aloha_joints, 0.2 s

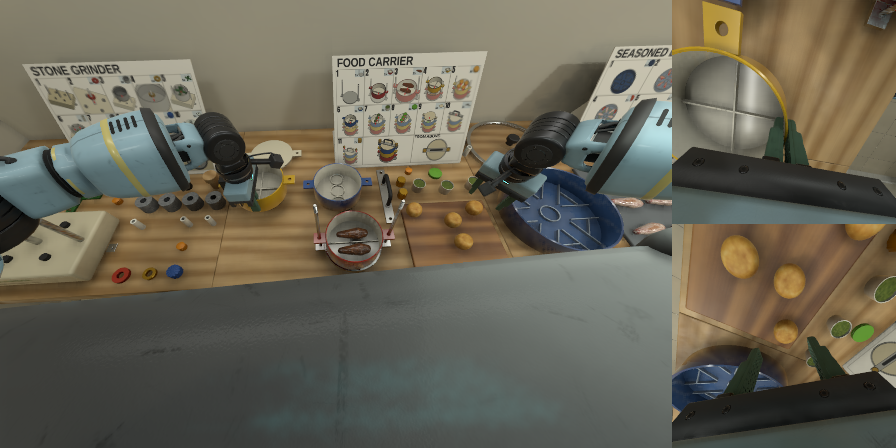R joints 120 70 -121 110 73 -69 -86, 453 -429 92, 14 -16 -98, 77 64 0, 63. L joints 99 35 -95 95 80 -80 -31, 499 168 75, 0 0 -100, -100 4 0, 4. Torso joints 459. Base. Head -6 60. Camera 147 -7 558, 49 -5 -87, -10 -99 0
[1.736, 0.613, -1.656, 1.665, 1.405, -1.397, -0.539, 0.04, 2.101, 1.220, -2.107, 1.915, 1.278, -1.209, -1.497, 0.58, 0.459, 0.000, 0.000, 0.000, -0.101, 1.051]

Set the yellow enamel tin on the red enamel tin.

[1.778, 0.631, -1.625, 1.720, 1.437, -1.451, -0.511, 0.00, 2.100, 1.221, -2.107, 1.916, 1.277, -1.209, -1.497, 0.58, 0.459, 0.000, 0.000, 0.000, -0.099, 1.050]
